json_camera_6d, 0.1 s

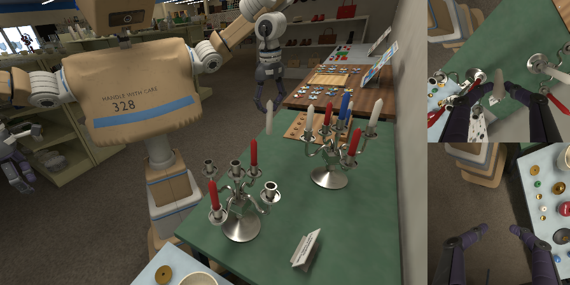R -472 103 529, 13 84 53, 55 39 -74, 38, tips 0 -28 146, 0 27 147. L 182 -112 675, 13 84 52, 95 -25 17, 15, tips 0 16 145, 0 -15 146. Base. Camera 637, -12 -84 -53
{"right": {"position": [-0.472, 0.103, 0.529], "rotation": [0.826, -0.385, 0.413, 0.550, 0.386, -0.740], "gripper": 0.038, "thumb": [0.000, -0.028, 0.146], "index": [0.000, 0.027, 0.147]}, "left": {"position": [0.182, -0.112, 0.675], "rotation": [-0.271, -0.479, 0.835, 0.954, -0.247, 0.168], "gripper": 0.015, "thumb": [0.000, 0.016, 0.145], "index": [0.000, -0.015, 0.146]}, "base": [0.000, 0.000, 0.000]}

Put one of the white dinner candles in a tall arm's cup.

{"right": {"position": [-0.471, 0.102, 0.529], "rotation": [0.825, -0.382, 0.415, 0.551, 0.386, -0.740], "gripper": 0.038, "thumb": [0.000, -0.028, 0.147], "index": [0.000, 0.027, 0.146]}, "left": {"position": [0.183, -0.112, 0.676], "rotation": [-0.272, -0.478, 0.835, 0.954, -0.246, 0.170], "gripper": 0.000, "thumb": [0.000, 0.005, 0.141], "index": [0.000, 0.000, 0.139]}, "base": [0.004, -0.009, -0.003]}
